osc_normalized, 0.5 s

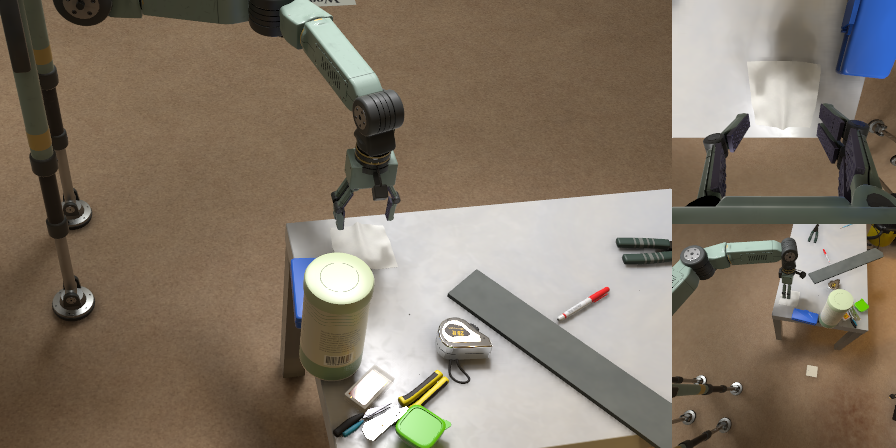R 700 -444 528, 0 0 -100, -100 0 0, 85. Camera 310 -1668 1800, 19 68 -71, 98 -19 7

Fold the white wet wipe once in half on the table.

[0.001, -0.053, -0.119, -0.003, -0.005, -0.001, 0.21]
